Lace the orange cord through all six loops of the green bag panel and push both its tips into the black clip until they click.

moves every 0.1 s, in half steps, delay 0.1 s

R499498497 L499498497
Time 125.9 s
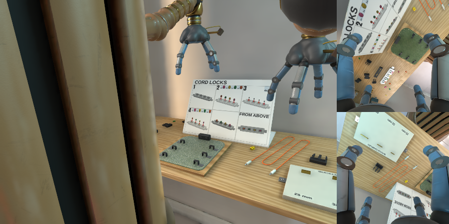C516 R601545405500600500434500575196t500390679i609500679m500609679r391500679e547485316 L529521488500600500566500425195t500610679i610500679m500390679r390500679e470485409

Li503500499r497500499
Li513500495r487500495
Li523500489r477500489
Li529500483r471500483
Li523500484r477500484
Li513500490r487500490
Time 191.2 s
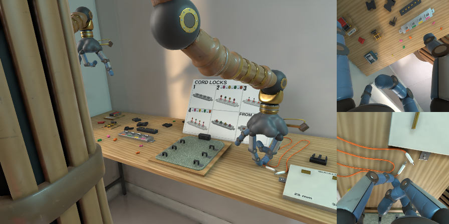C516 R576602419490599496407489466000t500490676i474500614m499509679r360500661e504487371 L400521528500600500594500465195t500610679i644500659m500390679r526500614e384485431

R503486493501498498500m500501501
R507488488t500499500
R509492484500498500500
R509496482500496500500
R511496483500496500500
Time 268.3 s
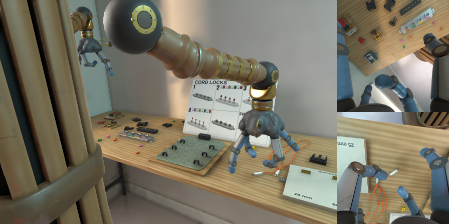C516 R568594406500600500472500596043t500469663i599500682m500531663r354500657e484488355 L400521528500600500594500465195t500610679i644500659m500390679r526500614e384484431

Ri481500503
Ri481500502
Ri481500501
Ri481500500
Ri481500499
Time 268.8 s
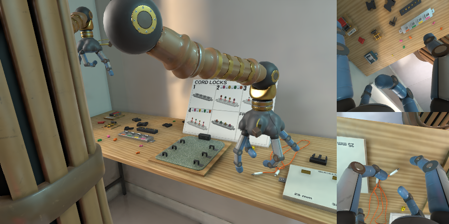C516 R568594406500600500472500596043t500469663i570500686m500531663r354500657e484488355 L400521528500600500594500465195t500610679i644500659m500390679r526500614e384484431

Ri481500498
Ri481500497
Ri481500496
Ri482500495
Ri482500494
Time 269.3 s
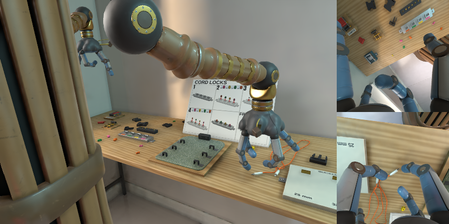C516 R568594406500600500472500596043t500469663i541500682m500531663r354500657e484488355 L400521528500600500594500465195t500610679i644500659m500390679r526500614e384484431

Ri483500493
Ri483500492
Ri484500492
Ri484500491
Ri485500490
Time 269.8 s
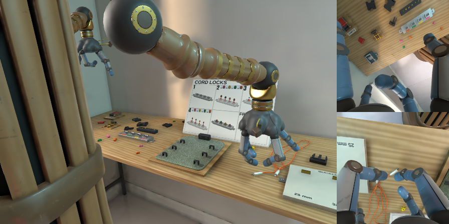C516 R568594406500600500472500596043t500469663i515500671m500531663r354500657e484488355 L400521528500600500594500465195t500610679i644500659m500390679r526500614e384484431

Ri486500489
Ri486500489
Ri487500488
Ri488500488
Ri489500487
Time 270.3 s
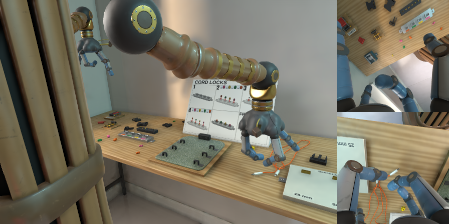C516 R568594406500600500472500596043t500469663i494500654m500531663r354500657e484488355 L400521528500600500594500465195t500610679i644500659m500390679r526500614e384484431

Ri489500487
Ri490500486
Ri491500486
Ri492500485
Ri493500486
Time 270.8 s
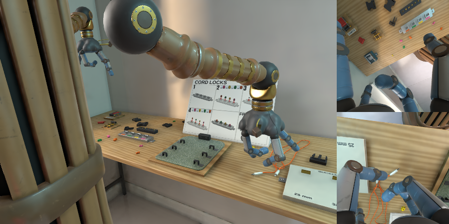C516 R568594406500600500472500596043t500469663i478500634m500531663r354500657e484488355 L400521528500600500594500465195t500610679i644500659m500390679r526500614e384484431

Ri496500488
Ri498500491
Ri500500493
Ri501500494
Ri501500495
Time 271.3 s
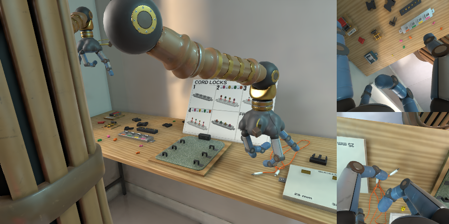C516 R568594406500600500472500596043t500469663i473500617m500531663r354500657e484488355 L400521528500600500594500465195t500610679i644500659m500390679r526500614e384484431

hold
hold
hold
hold
hold
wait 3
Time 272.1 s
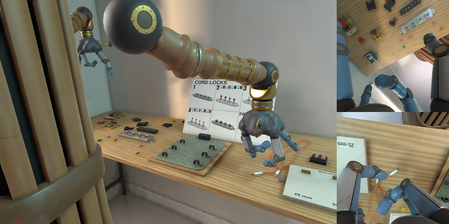C516 R568594406500600500472500596043t500469663i474500613m500531663r354500657e484488355 L400521528500600500594500465195t500610679i644500659m500390679r526500614e384484431

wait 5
Rm500492501
hold
Rm500492501
Rm500492501
Rm500492501
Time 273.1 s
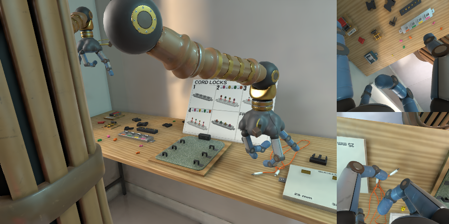C516 R568594406500600500472500596036t500469663i474500613m500524664r354500657e484488355 L400521528500600500594500465195t500610679i644500659m500390679r526500614e384484431

Rm500492501
Rm500492500
Rm500492500
Rm500492500
Rm500492500
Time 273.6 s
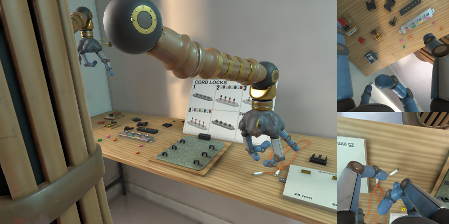C516 R568594406500600500472500596025t500469663i474500613m500513666r354500657e484488355 L400521528500600500594500465195t500610679i644500659m500390679r526500614e384484431

Rm500492499
Rm500492499
Rm500492499
Rm500492499
Rm500492498
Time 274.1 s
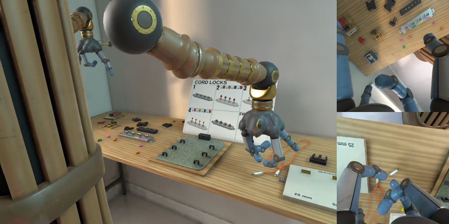C516 R568594406500600500472500596013t500469663i474500613m500501666r354500657e484488355 L400521528500600500594500465195t500610679i644500659m500390679r526500614e384484431

Rm500496500
Rm500499502
Rm500502504
hold
hold
hold
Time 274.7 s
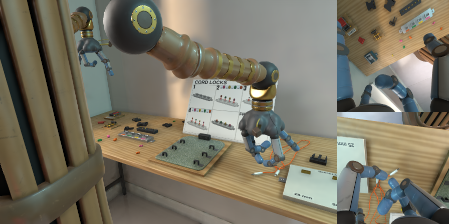C516 R568594406500600500472500596009t500469663i474500613m500497668r354500657e484488355 L400521528500600500594500465195t500610679i644500659m500390679r526500614e384484431

hold
hold
hold
hold
hold
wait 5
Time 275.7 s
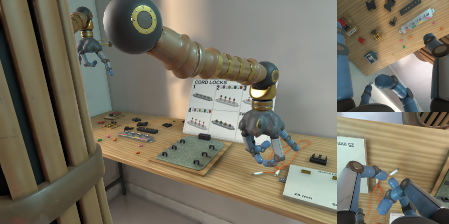C516 R568594406500600500472500596009t500469663i474500613m500497669r354500657e484488355 L400521528500600500594500465195t500610679i644500659m500390679r526500614e384484431

hold
R500502500504502500500
R499504504509506499500
R497506507511508500500
R498508510514508501500
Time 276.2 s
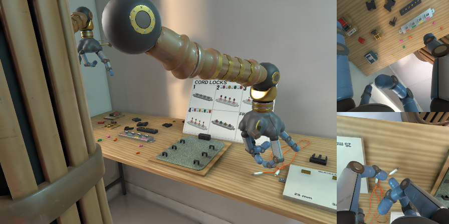C516 R568595407500600504475496597009t500469663i474500613m500497669r354500657e483488355 L400521528500600500594500465195t500610679i644500659m500390679r526500614e384484431

R498510510517510500500
R498510510517510500500
R496512509515508500500
R497512507513506501500
R497516501506504500500
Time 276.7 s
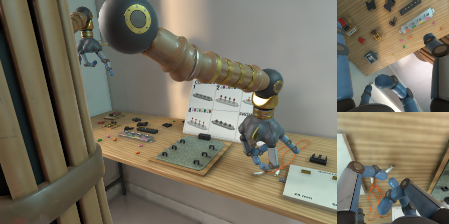C516 R567598410500598518483482597009t500469663i474500613m500497669r354500657e482488354 L400521528500600500594500465195t500610679i644500659m500390679r526500614e384484431

R501516498503502499500
R501514498
R501508498
hold
R499500497
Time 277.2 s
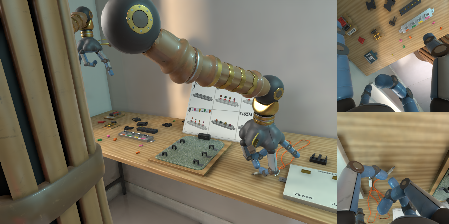C516 R568602411500598520484480597009t500469663i474500613m500497669r354500657e483488355 L400521529500600500594500465195t500610679i644500659m500390679r526500614e384484431

hold
hold
hold
R500500500
R500502500
R499502497
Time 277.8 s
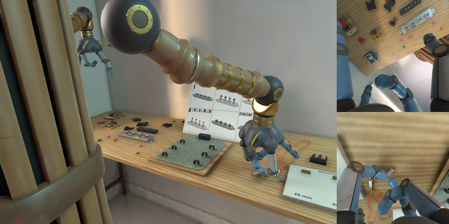C516 R568602411501598520484480597009t500469663i474500613m500497669r354500657e483488355 L400521528500600500594500465195t500610679i644500659m500390679r526500614e384484431

R499502497
R499502497
R499502497
R499502497
R500502500
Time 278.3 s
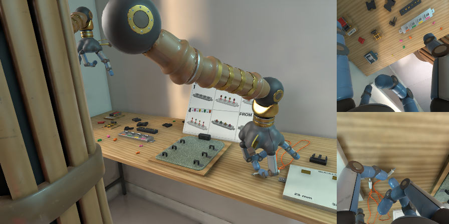C516 R568603410501598520484480597009t500469663i474500613m500497669r354500657e483488355 L400521528500600500594500465195t500610679i644500659m500390679r526500614e384484431

R500502500
R498502499
R499502497
hold
hold
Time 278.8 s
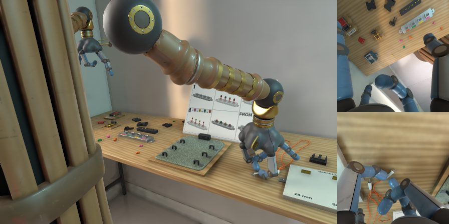C516 R568604410501598520484480597009t500469663i474500613m500497669r354500657e484488355 L400521528500600500594500465195t500610679i644500659m500390679r526500614e384484431

hold
hold
hold
hold
R498500499
R500502500
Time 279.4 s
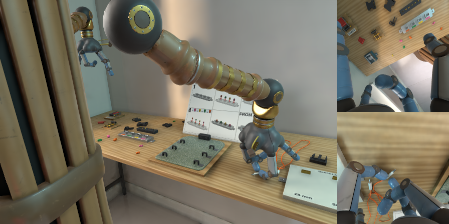C516 R568604410501598520484480597009t500469663i474500613m500497669r354500657e484488355 L400521528500600500594500465195t500610679i644500659m500390679r526500614e384484431

hold
hold
R499500497
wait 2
Rm500499500
hold
Rm501499500
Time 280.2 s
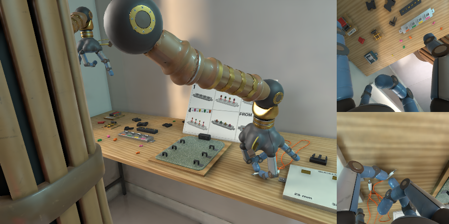C516 R568604410501598520484480597009t500469663i474500613m500497669r354500657e484488355 L400521528500600500594500465195t500610679i644500659m500390679r526500614e384484431

hold
hold
Rm500497496
Rm500497495
Rm500497495
Rm500499499
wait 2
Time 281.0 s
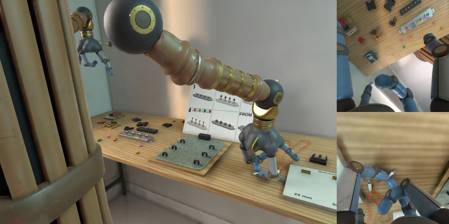C516 R568604410501598520484480597004t500469663i474500613m500493663r354500657e484488355 L400521528500600500594500465195t500610679i644500659m500390679r526500614e384484431

Rm500500501
hold
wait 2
R500498500496500499500
R500500500494500500500
R498500499492500499500
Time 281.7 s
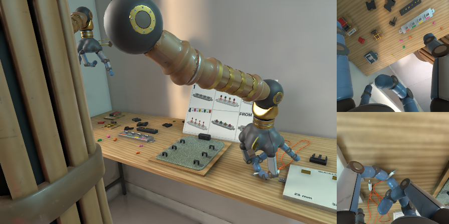C516 R568604411501598519484482597005t500469663i474500613m500493665r354500657e484488355 L400520528500600500594500465195t500610679i644500659m500390679r526500614e384484431

R498500499492500499500
R498502499492500499500
R498502499492500499500
R499502497490500498500
R501500498492500499500
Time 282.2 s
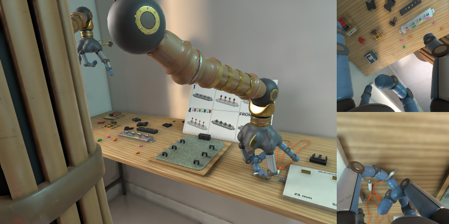C516 R568605410502599511484489598005t500469663i474500613m500493665r354500657e486488356 L400521528500600500594500465195t500610679i644500659m500390679r526500614e384484431

R500500500496500499500
hold
hold
hold
hold
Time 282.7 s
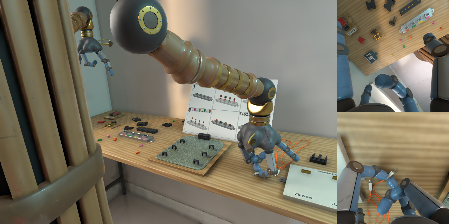C516 R568605410503600507484493598004t500469663i474500613m500493665r354500657e486488357 L400521528500600500594500465195t500610679i644500659m500390679r526500614e384484431

hold
R498498499
hold
hold
hold
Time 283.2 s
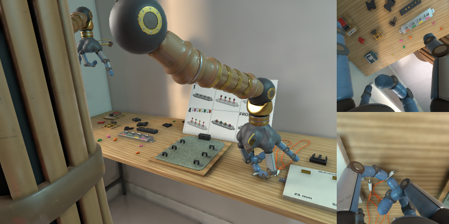C516 R568605410503600507484493598005t500469663i474500613m500493665r354500657e486488357 L400521528500600500594500465195t500610679i644500659m500390679r526500614e384484431

Rm500499498
hold
hold
hold
hold
hold
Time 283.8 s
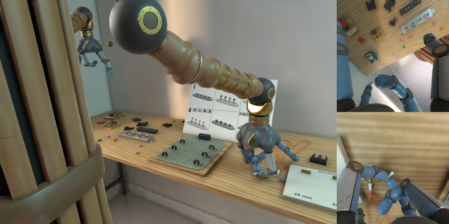C516 R568605410503600507484493598004t500469663i474500613m500492663r354500657e486488357 L400521528500600500594500465195t500610679i644500659m500390679r526500614e384484431

hold
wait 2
R500500500496500500500
R500500500494500500500
R498500499494500500500
R496502499494500500500
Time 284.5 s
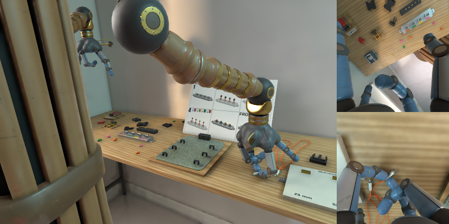C516 R568605410503600504484496599003t500469663i474500613m500492663r354500657e487488357 L400521528500600500594500465195t500610679i644500659m500390679r526500614e384484431

R498502499494500498500
R501500498494500498500
hold
R501500498498500499500
R499500497
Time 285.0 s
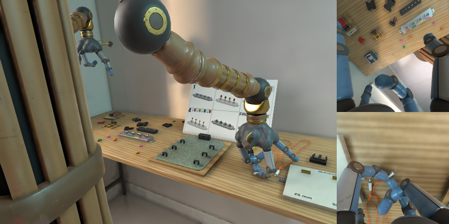C516 R568606410504600500484501599004t500469663i474500613m500492663r354500657e488488358 L400521528500600500594500465195t500610679i644500659m500390679r526500614e384484431

hold
hold
hold
R498500499
hold
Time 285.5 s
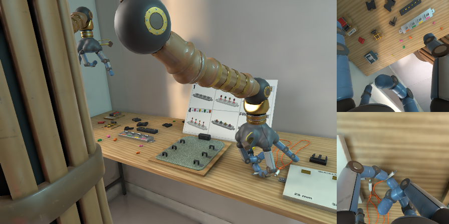C516 R568606410504600499484501599003t500469663i474500613m500492663r354500657e488488358 L400521528500600500594500465195t500610679i644500659m500390679r526500614e384484431

hold
R501500498
hold
R499500497
Rm499500500
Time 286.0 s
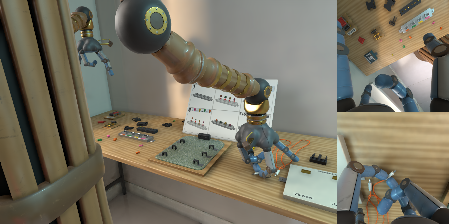C516 R568606410504600499484501599003t500469663i474500613m500492663r354500657e488488358 L400521528500600500594500465195t500610679i644500659m500390679r526500614e384484431

hold
R500502500m499499499
hold
R499498497m499499500
R499498497
hold
Rm501500500
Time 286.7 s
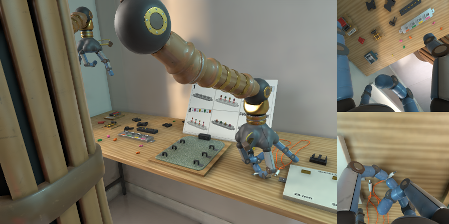C516 R568606410504600499484501599003t500469663i474500613m499491662r354500657e488488358 L400521528500600500594500465195t500610679i644500659m500390679r526500614e384484431

Rm502501500
Rm503502500
Rm502498495
Rm500496495
hold
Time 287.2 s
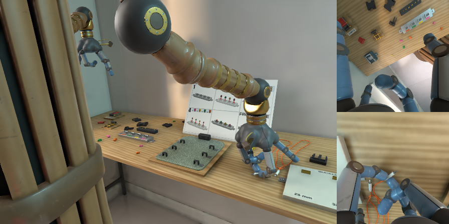C516 R568606410504600499484501599003t500469663i474500613m502491661r354500657e488488358 L400521528500600500594500465195t500610679i644500659m500390679r526500614e384484431

Rm498496497
Rm496495496
Rm496494496
Rm496493495
Rm498493494
